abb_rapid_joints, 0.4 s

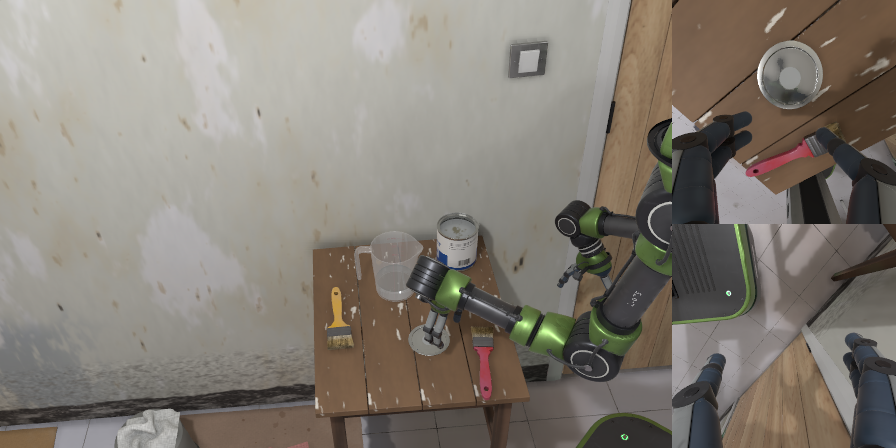R joints 0 0 74 0 -114 0, 363 -221 630, 0 0 -100, 100 0 0, 126, tips 0 -75 146, 12 74 147, -12 74 147. L joints 12 6 96 41 -105 91, 495 238 799, 0 0 -100, 6 -100 0, 70, tips 0 44 145, 12 -43 146, -12 -43 146. Torso joints 618. Camera -145 1138 2058, 56 -52 -64, -73 -68 -9
T_ROB_R: MoveAbsJ [0.0,-0.5,74.3,0.0,-113.9,0.0], vmax, fine, tool0;
T_ROB_R: g_MoveTo 126.1;
T_ROB_R: Set_thumb [0.0,-74.8,145.6];
T_ROB_R: Set_index [11.5,73.6,146.7];
T_ROB_R: Set_middle [-11.5,73.6,146.7];
T_ROB_L: MoveAbsJ [12.1,5.9,95.7,41.1,-104.5,90.8], vmax, fine, tool0;
T_ROB_L: g_MoveTo 69.5;
T_ROB_L: Set_thumb [0.0,43.9,145.2];
T_ROB_L: Set_index [11.5,-42.7,146.5];
T_ROB_L: Set_middle [-11.5,-42.7,146.5];
Set_torso [618.5];

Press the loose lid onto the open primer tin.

T_ROB_R: MoveAbsJ [0.0,-0.4,74.2,0.0,-113.8,0.0], vmax, fine, tool0;
T_ROB_L: MoveAbsJ [11.9,5.7,86.9,40.0,-97.2,85.4], vmax, fine, tool0;
T_ROB_L: g_MoveTo 70.1;
T_ROB_L: Set_thumb [0.0,44.1,145.0];
T_ROB_L: Set_index [11.5,-42.6,146.2];
T_ROB_L: Set_middle [-11.5,-42.6,146.2];
